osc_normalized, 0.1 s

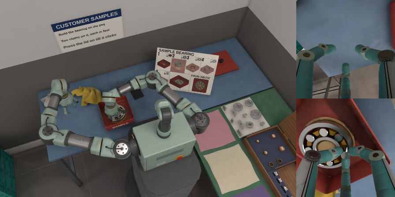R 393 191 58, 1 0 -100, -35 94 -1, 14, tips 0 -16 145, 13 7 145, -12 7 145. L 485 438 165, 0 0 -100, 12 -99 0, 45, tips 0 30 147, 27 -15 146, -26 -15 147. Base. Camera -448 269 1560, 50 -19 -84, -35 -94 1

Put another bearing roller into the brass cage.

[0.000, 0.000, 0.000, 0.000, 0.000, 0.000, 1.00, 0.000, 0.000, 0.000, 0.000, 0.000, 0.000, 0.000, 0.000, 0.000, 0.000, 0.000, 0.000, 0.000, 0.000, 0.000, 0.38, 0.000, 0.000, 0.000, 0.000, 0.000, 0.000, 0.000, 0.000, 0.000, 0.000, 0.000, 0.000]
